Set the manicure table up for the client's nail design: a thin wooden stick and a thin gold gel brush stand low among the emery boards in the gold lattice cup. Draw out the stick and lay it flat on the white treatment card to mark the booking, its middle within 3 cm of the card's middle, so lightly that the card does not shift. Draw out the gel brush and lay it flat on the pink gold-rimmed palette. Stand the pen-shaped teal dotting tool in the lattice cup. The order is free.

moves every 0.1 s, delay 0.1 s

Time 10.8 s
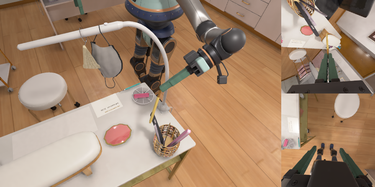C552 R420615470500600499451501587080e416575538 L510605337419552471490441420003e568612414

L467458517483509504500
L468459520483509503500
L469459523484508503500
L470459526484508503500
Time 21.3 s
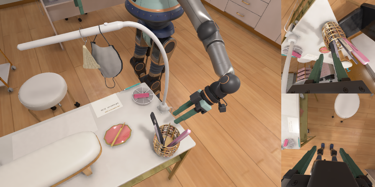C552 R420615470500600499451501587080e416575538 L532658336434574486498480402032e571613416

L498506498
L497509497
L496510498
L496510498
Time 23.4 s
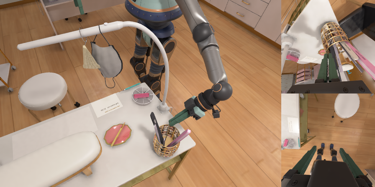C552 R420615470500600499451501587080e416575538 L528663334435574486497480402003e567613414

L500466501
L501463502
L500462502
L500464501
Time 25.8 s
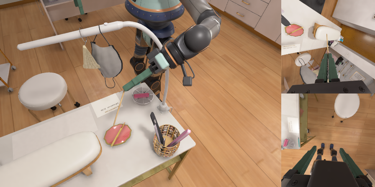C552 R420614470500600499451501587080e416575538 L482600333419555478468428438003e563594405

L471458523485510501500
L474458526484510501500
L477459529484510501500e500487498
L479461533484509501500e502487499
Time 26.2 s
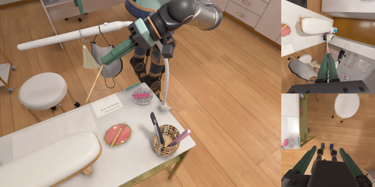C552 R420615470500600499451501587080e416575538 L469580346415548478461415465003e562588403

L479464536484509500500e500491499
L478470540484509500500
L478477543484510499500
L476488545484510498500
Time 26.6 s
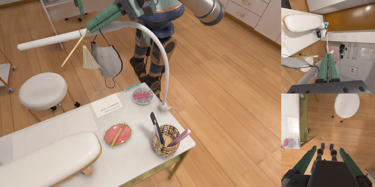C552 R420615470500600499451501587080e416575538 L461568361413544478457410489003e561585403

L475496547484510498500
L475506547484509497500
L476513546484509497500
L479522543485508496500
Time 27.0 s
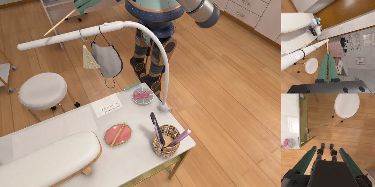C552 R420614470500600499451501587080e416575538 L450568381412543479453413518003e557588401

L482532538486507493500
L485541528487505491500
L488549519487503490500
R500500500 L493553510488501490500
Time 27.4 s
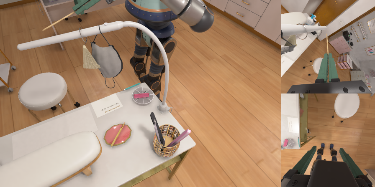C552 R420614470500600499451501587080e416575538 L442584396415548477447425540003e553593401

L498555504489500489500
L501556500490499489500
L503556497490499489500
L505555496490499489500
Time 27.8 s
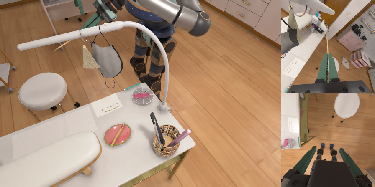C552 R420614470500600499451501587080e416575538 L441608397424557468436442551003e553598402

L508555496490498489500
L511555496490498489500
L513554496490499489500
L515553496490499489500
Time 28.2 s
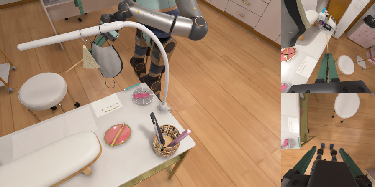C552 R420614470500600499451501587080e416575538 L446635395436563456426465558003e553604404

L516552496490498489500
L518551497490498490500
L519548498490499490500
L518540499492500491500
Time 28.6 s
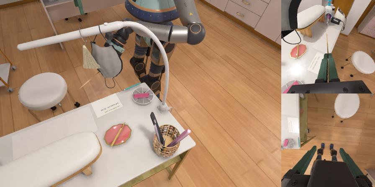C552 R420614470500600499451501587080e416575538 L453655394446565446421484559003e553611407

L515531500494500493500
L512524500495499495500
L509517500496499497500
L506511500497500498500
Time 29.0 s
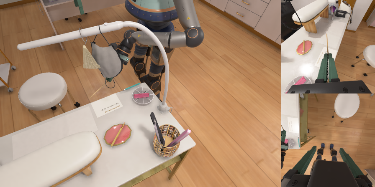C552 R420614470500600499451501587080e416575538 L459668393453565440420497560003e553615410

L504508500
L501504500500500499500
hold
hold
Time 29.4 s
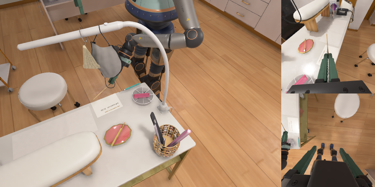C552 R420614470500600499451501587080e416575538 L460671393454565439420500560003e553616410

L500499500
L500501500
L500508499499500500500
L500518499
L500527499
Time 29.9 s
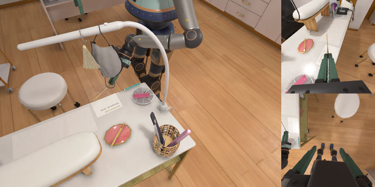C552 R420614470500600499451501587080e416575538 L460675393454564438420500560003e553618411

L500535500
L500537500
L500535500
L501529500
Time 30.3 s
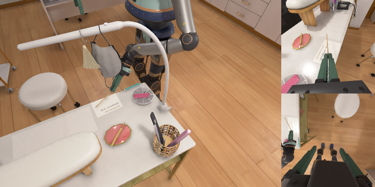C552 R420614470500600499451501587080e416575538 L460692393454564438420501560003e551624415

L500523500
L500516500
L500512501
L500509500
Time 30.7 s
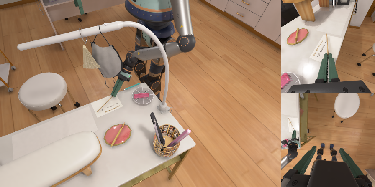C552 R420614470500600499451501587080e416575538 L460699393454564438420500560003e549628418

L500506500
L500504500
hold
L500501500
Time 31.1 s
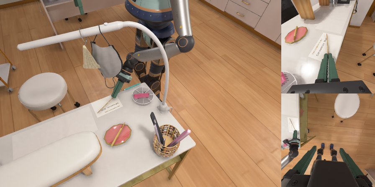C552 R420614470500600499451501587080e416575538 L460700393454564438420500560003e549629419

L501501500500499500517
L500500500
hold
hold
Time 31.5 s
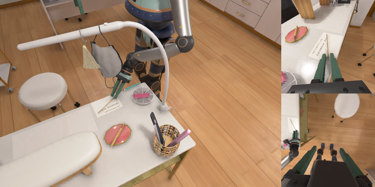C552 R420614470500600499451501587080e416575538 L460700393455564438419500559020e549629419

hold
hold
L501497501
L502493502
L503489503
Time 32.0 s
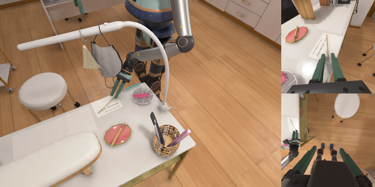C552 R420614470500600499451501587080e416575538 L460699393455564438419500559020e549629418

L505486505500501500512
L512486510501504499500
L520488515502506497500
L529493521503510496500
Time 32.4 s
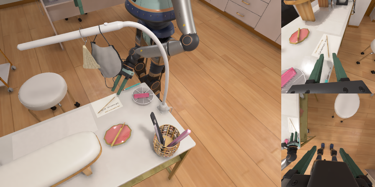C552 R420614470500600499451501587080e416575538 L467693399452567443424501565032e555623415

L535498526504513495500
L538500528505514494500
L538499527505513494500
L539500526506513494500
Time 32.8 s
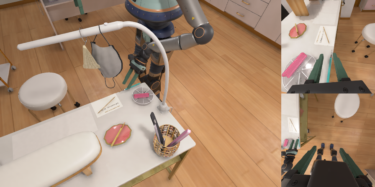C552 R420614470500600499451501587080e416575538 L484692411448575459439502579032e566609411

L538499525506513493500
L533499521505511493500
L525499516504508495500
L514499509502504497500
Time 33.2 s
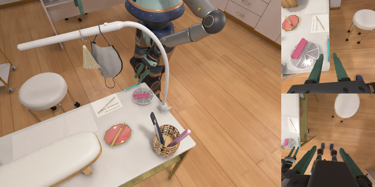C552 R420614470500600499451501587080e416575538 L496692419450581471451501587032e570595408

L504500503
hold
hold
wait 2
L499503499500501500493
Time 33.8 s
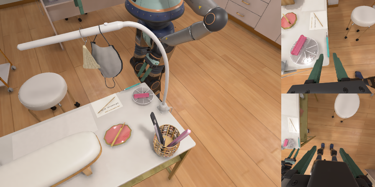C552 R420614470500600499451501587080e416575538 L497692420450582472452501588032e570594408

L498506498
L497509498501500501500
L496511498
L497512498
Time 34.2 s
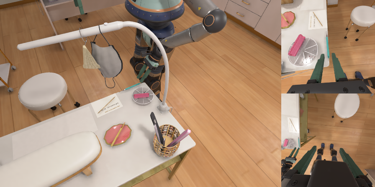C552 R420614470500600499451501587080e416575538 L496695419449582472452500588025e570597409

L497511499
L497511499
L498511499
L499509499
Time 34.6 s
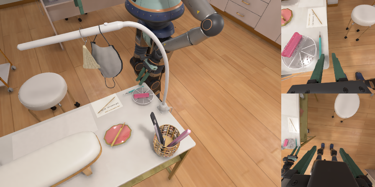C552 R420614470500600499451501587080e416575538 L494701418449582472452500588025e569602410

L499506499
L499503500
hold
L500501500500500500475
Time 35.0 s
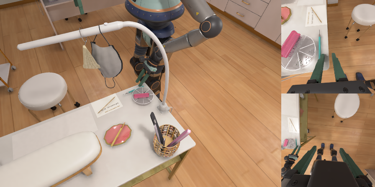C552 R420614470500600499451501587080e416575538 L494702418449582472452500588025e569604410

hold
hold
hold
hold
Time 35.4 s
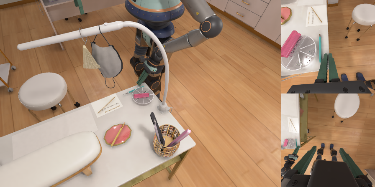C552 R420614470500600499451501587080e416575538 L494702418449582472452500588000e569603410

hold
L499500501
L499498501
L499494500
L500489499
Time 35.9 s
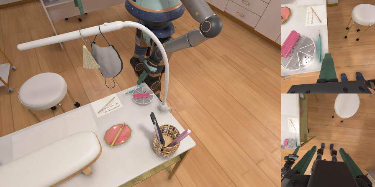C552 R420615470500600499451501587080e416575538 L494701419449582473452500588000e569603410

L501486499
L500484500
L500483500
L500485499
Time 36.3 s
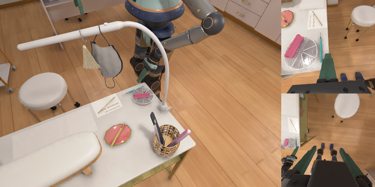C552 R420614470500600499451501587080e416575538 L494695419449582472452500588000e569597408

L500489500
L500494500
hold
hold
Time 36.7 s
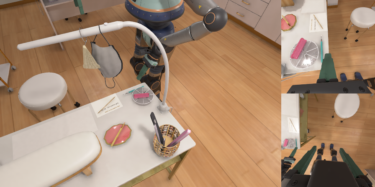C552 R420614470500600499451501587080e416575538 L494691418449582472452500588000e570594408

hold
L503501499501500496515
L506503499503500492500
L509504498506500489500
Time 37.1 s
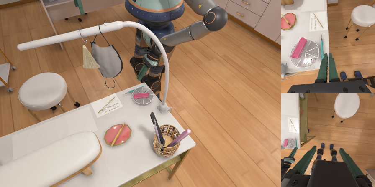C552 R420614470500600499451501587080e416575538 L495691418454585474452501588012e569593407

L512505497507500487500
L513506497507500486500
L513508497508500484500
L512510498508500485500
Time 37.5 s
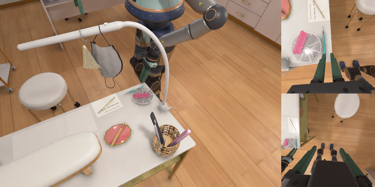C552 R420614470500600499451501587080e416575538 L501694417474595484452501588015e568592406

L512510499508501486500
L510509499506501489500
L507506499504500492500
L504503500502500495500
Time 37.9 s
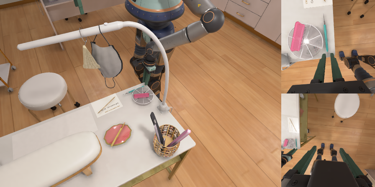C552 R420614470500600499451501587080e416575538 L505698416491599494453501588015e566595406

L501501500501500498500
hold
hold
L498502499
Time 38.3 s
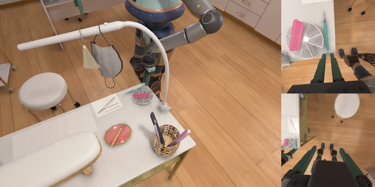C552 R420614470500600499451501587080e416575538 L505698416492599494453501588015e565596406

L495505498501500499500
L494506497
L493507497501499499500
L494507498
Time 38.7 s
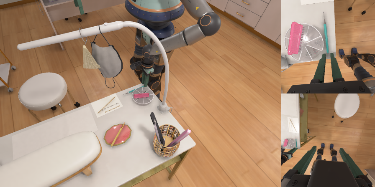C552 R420614470500600499451501587080e416575538 L503701415493600496452500588015e564600406

L495505497
L495504497
L496503498
L498502499
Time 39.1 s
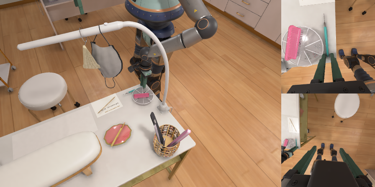C552 R420614470500600499451501587080e416575538 L501703414493600496452500588015e562602407

hold
hold
L500501500501500500485
hold
hold
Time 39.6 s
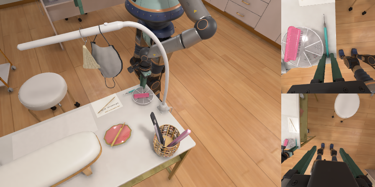C552 R420614470500600499451501587080e416575538 L501703413493600497452500588008e562603407

L499500501
hold
L500497501
L500494502
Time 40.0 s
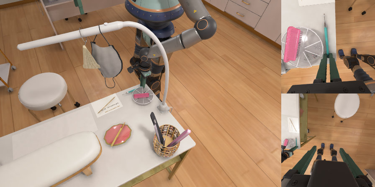C552 R420614470500600499451501587080e416575538 L501703414493600497452500588007e562602407

L500489502
L501485502
L501483502
L500483502
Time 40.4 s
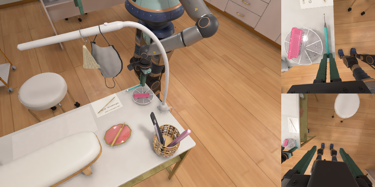C552 R420614470500600499451501587080e416575538 L501698415493600497452500588007e563598406

L500486501
L500490500
L500494500
hold
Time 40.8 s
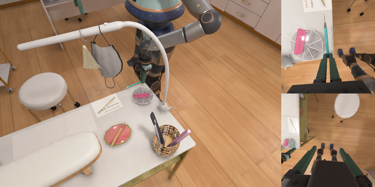C552 R420614470500600499451501587080e416575538 L501692415493600497452500588007e564595406

hold
hold
L507498496497505499500
L516495492495509498500
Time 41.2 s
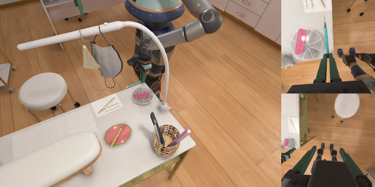C552 R420614470500600499451501587080e416575538 L502691415494600495455502589007e565594406

L525494490493512497500
L530495488492515496500
L533496486492516495500
L534496485492516494500
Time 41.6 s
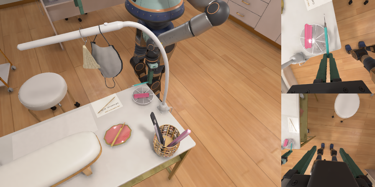C552 R420614470500600499451501587080e416575538 L514689409498599485475514596007e569584406

L534496485493516494500
L534496484493516493500
L534495483493515493500
L533494483493515493500
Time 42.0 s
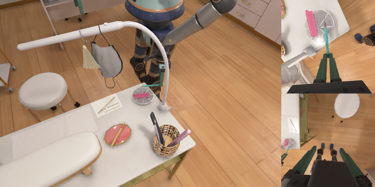C552 R420614470500600499451501587080e416575538 L531687402503596473504527596007e570573407

L533492481492516493500
L532489478492515492500
L531487475491514492500
L530485472490514492500
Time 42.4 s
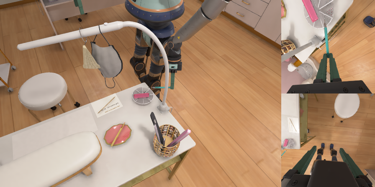C552 R420614470500600499451501587080e416575538 L544682393506592461527536589007e570563408

L528483469490513492500
L527481467489513492500
L524480467489513492500
L522479465488513492500e502487506
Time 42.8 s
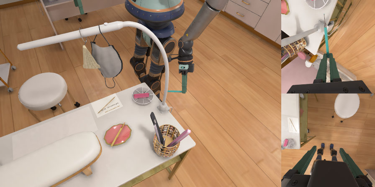C552 R420614470500600499451501587080e416575538 L556673377507582444551545573007e569555411

L519479463488512493500e504492506
L515480461487511493500
L511481459486511493500
L508482458486511494500
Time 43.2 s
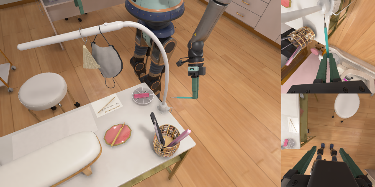C552 R420614470500600499451501587080e416575538 L562664360504569428568551552007e570553412

L505483459486511495500
L503482459485511495500
L501482460485510495500
L499481460485510495500
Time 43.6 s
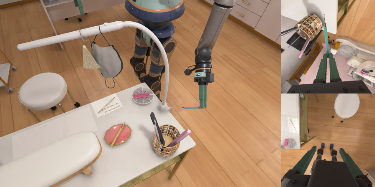C552 R420614470500600499451501587080e416575538 L564657344497554416578555532007e571556411

L497480462485511495500
L496480463485510494500
L495480465485510494500
L494479466485510495500
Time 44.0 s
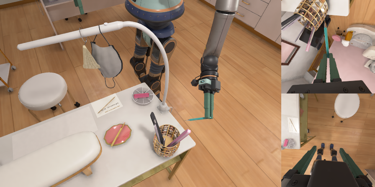C552 R420614470500600499451501587080e416575538 L562648327486534407585552506007e571562410

L493478469485510495500
L491478471485509495500
L488477473485509495500
L486477476485510495500
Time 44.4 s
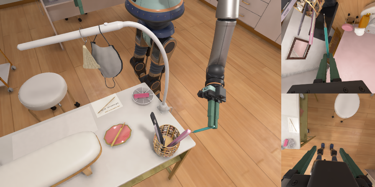C552 R420614470500600499451501587080e416575538 L558638314474514404588543482007e571569408

L484478481485510495500
L481478485485510496500
L477479489485511496500
L475481495486512496500
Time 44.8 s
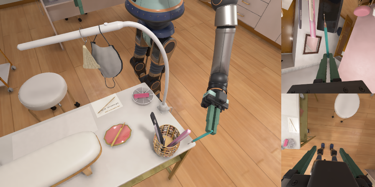C552 R420614470500600499451501587080e416575538 L550629307459495409586530460007e571577407

L474485502487513496500
L474489508488514496500
L476495515490515495500
L479500521491516495500
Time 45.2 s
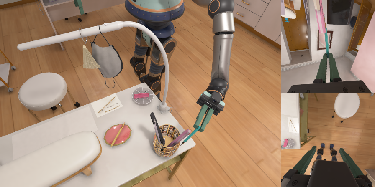C552 R420614470500600499451501587080e416575538 L538624310441483421577515438007e570583407

L483506526492516494500
L488511529493516493500
L493514529494515493500
L496516528496514493500
